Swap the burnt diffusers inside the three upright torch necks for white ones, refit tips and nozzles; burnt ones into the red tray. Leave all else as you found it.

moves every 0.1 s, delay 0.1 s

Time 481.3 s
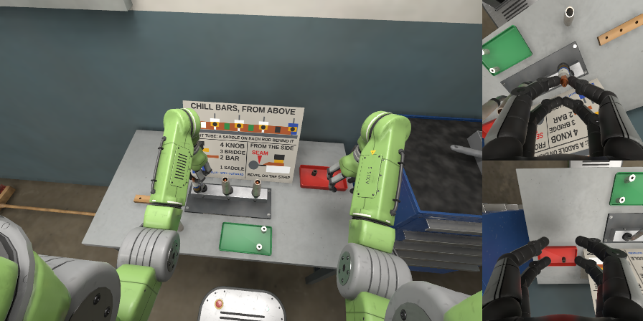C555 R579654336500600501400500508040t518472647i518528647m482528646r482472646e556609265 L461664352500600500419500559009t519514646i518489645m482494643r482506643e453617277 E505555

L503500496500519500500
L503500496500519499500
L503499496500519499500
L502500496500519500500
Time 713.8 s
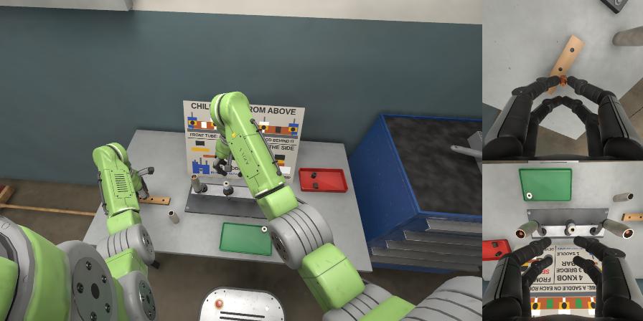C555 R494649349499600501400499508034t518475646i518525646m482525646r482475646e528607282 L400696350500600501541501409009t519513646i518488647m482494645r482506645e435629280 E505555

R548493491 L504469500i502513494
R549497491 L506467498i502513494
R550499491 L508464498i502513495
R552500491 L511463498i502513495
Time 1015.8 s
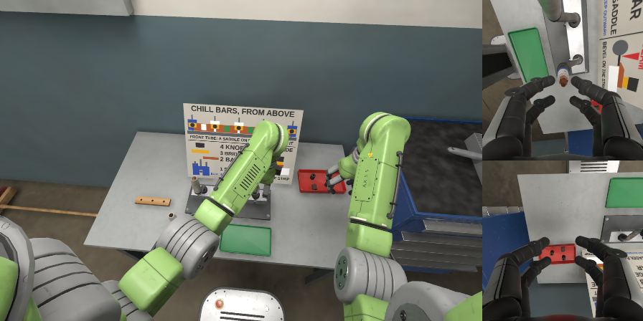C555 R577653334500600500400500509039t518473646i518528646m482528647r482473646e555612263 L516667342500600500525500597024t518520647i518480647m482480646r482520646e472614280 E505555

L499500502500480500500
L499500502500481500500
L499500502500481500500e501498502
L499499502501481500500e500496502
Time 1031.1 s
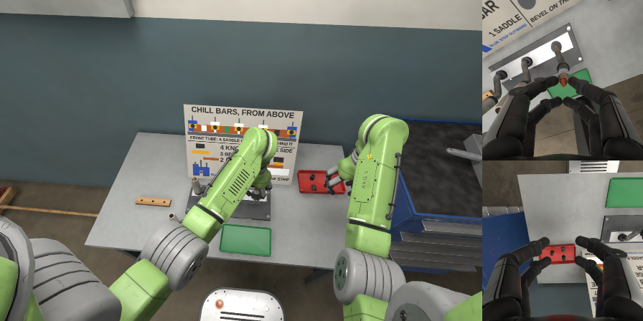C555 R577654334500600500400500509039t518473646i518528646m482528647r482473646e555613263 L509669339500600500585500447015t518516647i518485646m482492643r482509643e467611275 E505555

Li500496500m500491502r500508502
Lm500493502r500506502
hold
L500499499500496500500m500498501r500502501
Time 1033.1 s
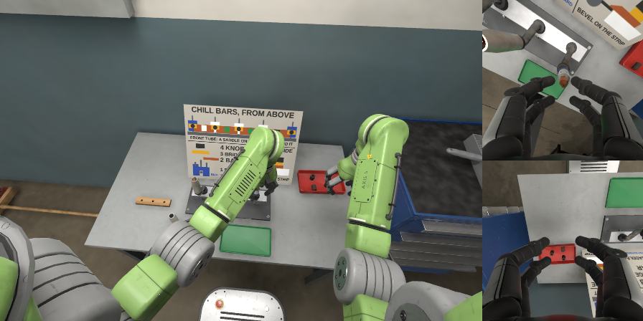C555 R577654334500600500400500509039t518473646i518528646m482528647r482473646e555613263 L514669339500600500590500544024t518520647i518480646m482480646r482520646e469615277 E505555

L501500500501481500500
L501500501500480500500
L501499501500480500500
L501498502500481500500
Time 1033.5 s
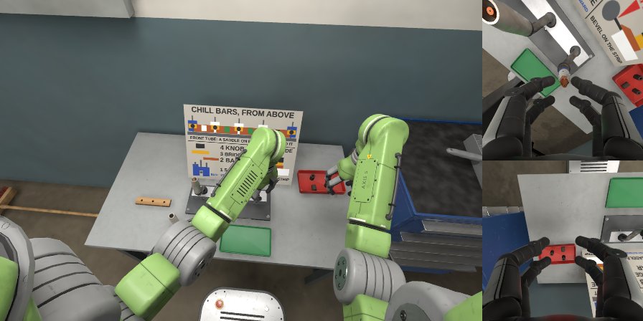C555 R577654334500600500400500509039t518473646i518528646m482528647r482473646e555613263 L515669339500600500573500568024t518520647i518480646m482480646r482520646e470616278 E505555

L501499501500481500500
L501499502500481500500
L501499502500481500500
L501499502500481500500
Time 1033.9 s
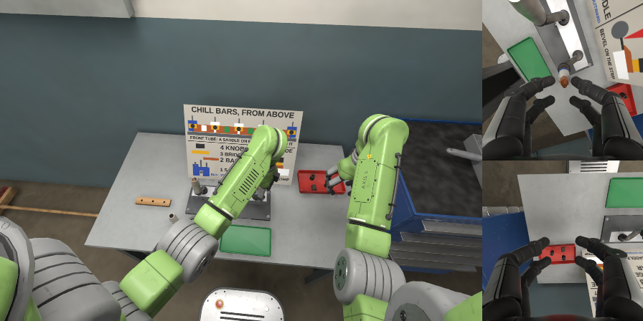C555 R577654334500600500400500509039t518473646i518528646m482528647r482473646e555613263 L516669340500600499550501587024t518520647i518480646m482480646r482520646e471617279 E505555

L500499502501481500500
L500499502501481500500
L500500501500481500500
L500499502500481500500
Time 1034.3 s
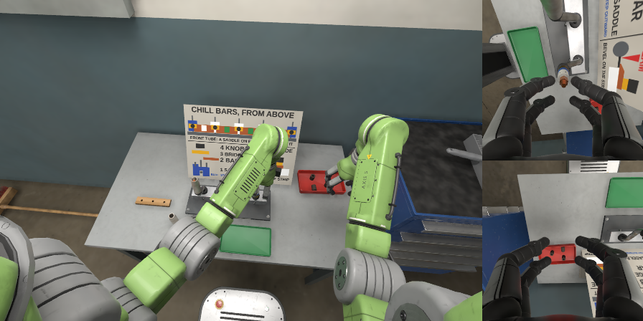C555 R577654334500600500400500509039t518473646i518528646m482528647r482473646e555613263 L517669342500600500523500597024t518520647i518480646m482480646r482520646e472618280 E505555

L499499502500481500500
L499500502500480500500
L499500502500481500500
L499499502500481499500
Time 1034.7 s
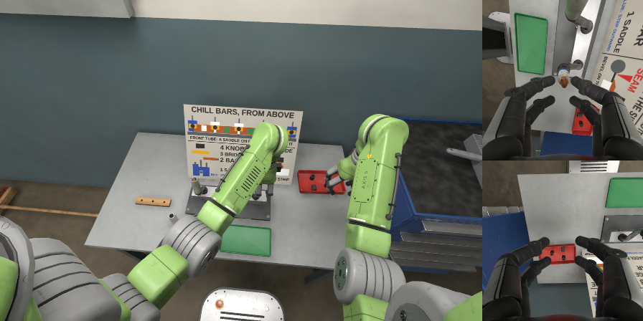C555 R577654334500600500400500509039t518473646i518528646m482528647r482473646e555613263 L517669343500600499493501600024t518520647i518480646m482480646r482520646e472619281 E505555

L498499502500481500500
L498499502500481500500
L498500502501481500500
L498500502501481500500
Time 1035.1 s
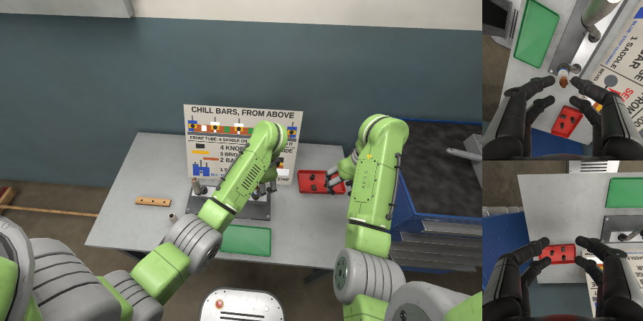C555 R577654334500600500400500509039t518473646i518528646m482528647r482473646e555613263 L517669344500600499464501593024t518520647i518480646m482480646r482520646e473620282 E505555

L498500502500481500500
L498499502500480500500
L497499502500480500500
L497499502500481499500
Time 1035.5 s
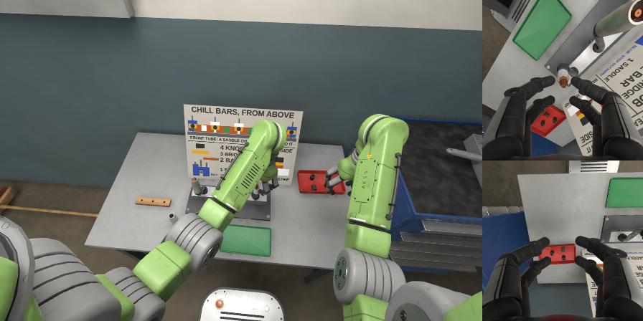C555 R577654334500600500400500509039t518473646i518528646m482528647r482473646e555613263 L516669346500600500438500579024t518520647i518480646m482480646r482520646e473621283 E505555

L496500501500481500500
L496499501500481500500
L497499500500481500500
L497499500500481500500
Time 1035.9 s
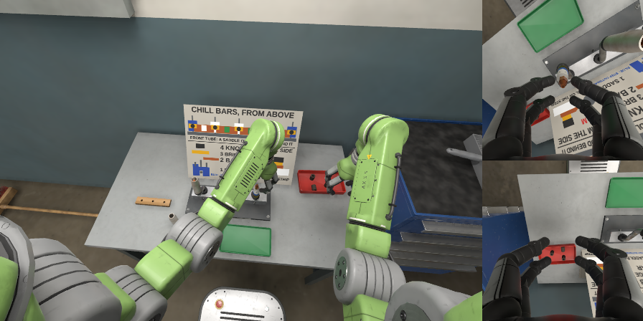C555 R577654334500600500400500509039t518473646i518528646m482528647r482473646e555613263 L515669347500600500418500557024t518520647i518480646m482480646r482520646e473622284 E505555

L496499501500481500500
L496499501500481500500
L497499500500481500500
L497499500500481500500
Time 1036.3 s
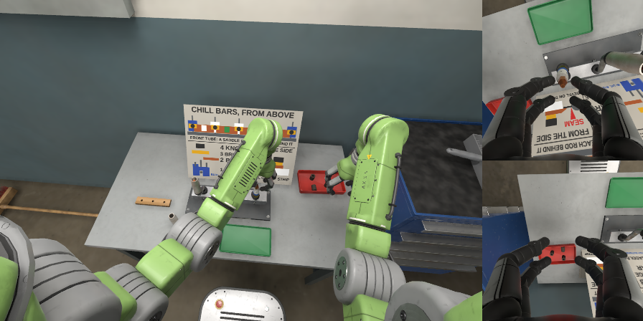C555 R577654334500600500400500509039t518473646i518528646m482528647r482473646e555613263 L514669348500600500405500531024t518520647i518480646m482480646r482520646e472623284 E505555

L496500500500481500500
L496500500501480500500
L496499499501480500500
L496499498500481500500
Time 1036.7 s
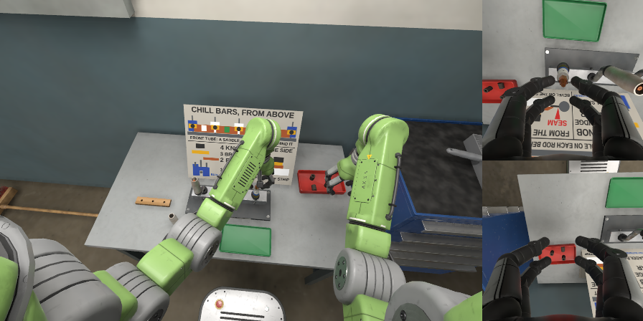C555 R577654334500600500400500509039t518473646i518528646m482528647r482473646e555613263 L512669348500600500400500502024t518520647i518480646m482480646r482520646e472624284 E505555

L496499498500481500500
L496500498500481500500
L496500498500481500500
L496499499500481500500
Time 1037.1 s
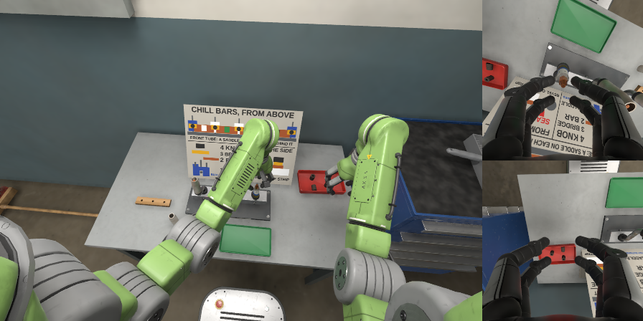C555 R577654334500600500400500509039t518473646i518528646m482528647r482473646e555613263 L511669348500600500404500472024t518520647i518480646m482480646r482520646e471626284 E505555

L496499498500481500500
L497500497500481500500
L497500497500481500500
L497499498500481500500
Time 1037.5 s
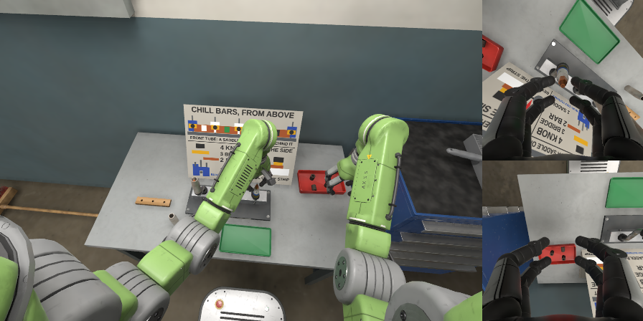C555 R577654334500600500400500509039t518473646i518528646m482528647r482473646e555613263 L510669347500600500416500446024t518520647i518480646m482480646r482520646e471627283 E505555

L496499497500481500500
L497499497500481500500
L497500496500480500500
L497499496500480500500
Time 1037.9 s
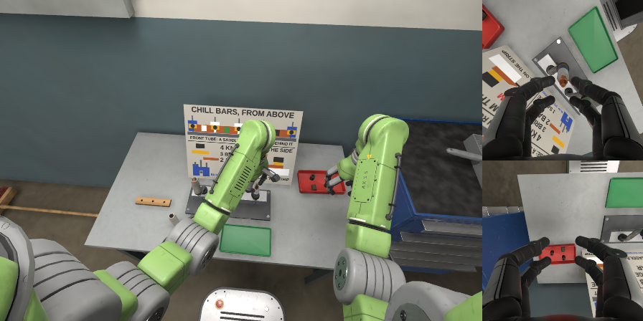C555 R577654334500600500400500509039t518473646i518528646m482528647r482473646e555613263 L509669347500600500435500424024t518520647i518480646m482480646r482520646e470628283 E505555

L497499497500481500500
L498499497500481500500
L498499496500481500500
L498500496500481500500
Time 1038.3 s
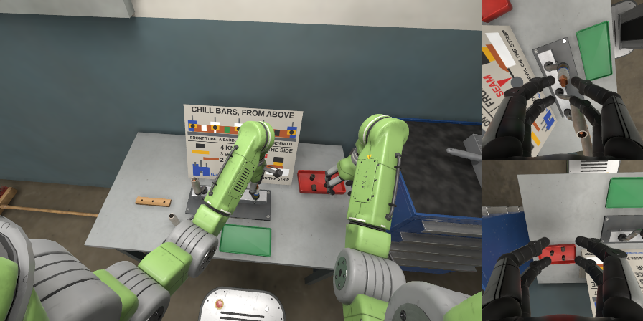C555 R577654334500600500400500509039t518473646i518528646m482528647r482473646e555613263 L508669346500600500461500408024t518520647i518480646m482480646r482520646e470629282 E505555

L498500496500481500500
L498500496500481500500
L499499496501481500500
L499499496500485500500
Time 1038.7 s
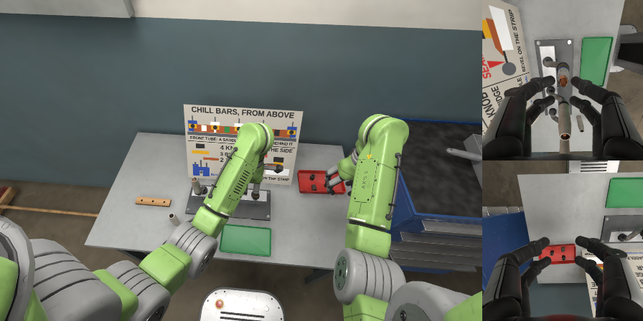C555 R577654334500600500400500509039t518473646i518528646m482528647r482473646e555613263 L507669344500600500489500401024t518520647i518480646m482480646r482520646e469631281 E505555

L499499497500490500500
L499499499500494500500
hold
Le498493498
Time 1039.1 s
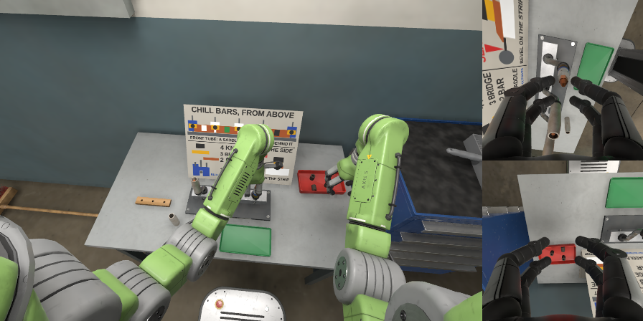C555 R577654334500600500400500509039t518473646i518528646m482528647r482473646e555613263 L507669343500600500507500400024t518520647i518480646m482480646r482520646e469631281 E505555

hold
hold
hold
L500498499
L501497499t500497500i500502500m500502500r500498500
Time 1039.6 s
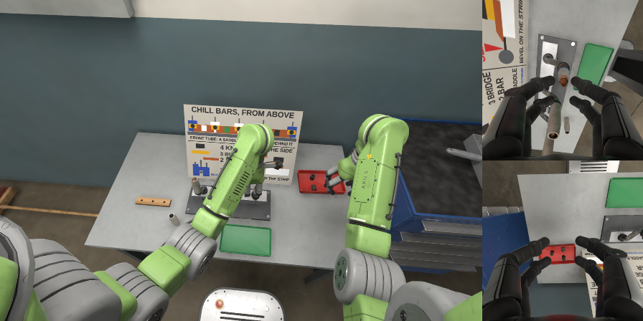C555 R577654334500600500400500509039t518473646i518528646m482528647r482473646e555613263 L507669343500600500507500400024t518520647i518480646m482480646r482520646e469630281 E505555

Lt500498500
L500498499t500494498i500508498m500508498r500492498
Lt500496500i500503500m500504500r500496500
Lt500496501i500503501m500503501r500496501
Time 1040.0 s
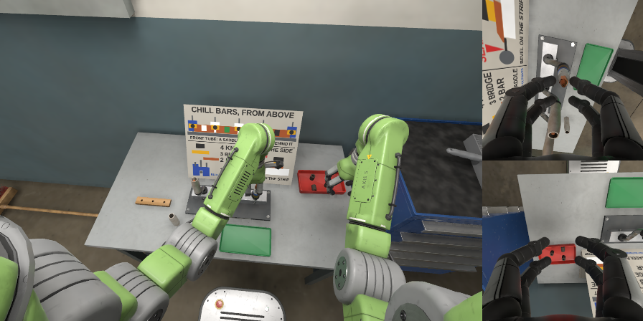C555 R577654334500600500400500509039t518473646i518528646m482528647r482473646e555613263 L507668343500600500507500400018t518517646i518483646m482483646r482517646e469630281 E505555

Lt500502501i500502501m500502501r500497501
Lt500503500i500504500m500504500r500496500
Li500505500m500505500r500495500
Li500499500m500505500r500495500
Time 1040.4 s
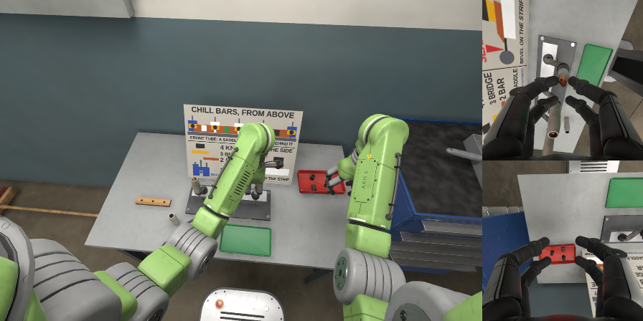C555 R577654334500600500400500509039t518473646i518528646m482528647r482473646e555613263 L507668343500600500507500400014t518516647i518487646m482487646r482512647e469630281 E505555

Li500499500m500505500r500495500
Lm500505500r500495500
Lm500505500
Lt500495498i500508497m500506497r500493497
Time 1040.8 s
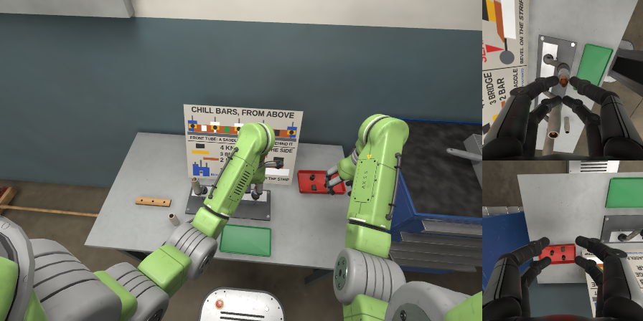C555 R577654334500600500400500509039t518473646i518528646m482528647r482473646e555613263 L507668343500600500507500400015t518518647i518487647m482492647r482507647e469630281 E505555

Lt500489496i500515494m500513493r500486493
Lt500487495i500519491m500517490r500482489
Li500518492r500482490
Lr500483491
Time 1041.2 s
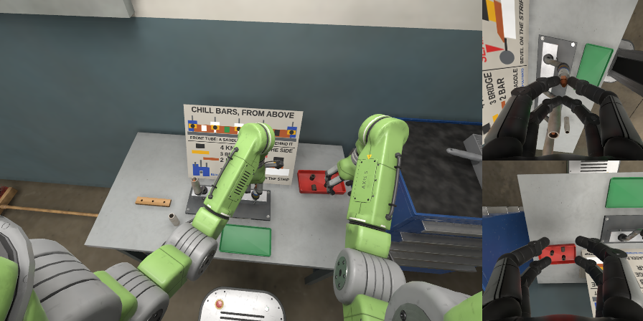C555 R577654334500600500400500509039t518473646i518528646m482528647r482473646e555613263 L507668343500600500507500400009t518514645i518489646m482494646r482505646e469630281 E505555

hold
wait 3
L499499499500504500500
L500499500500509500500
L500499500500514499500
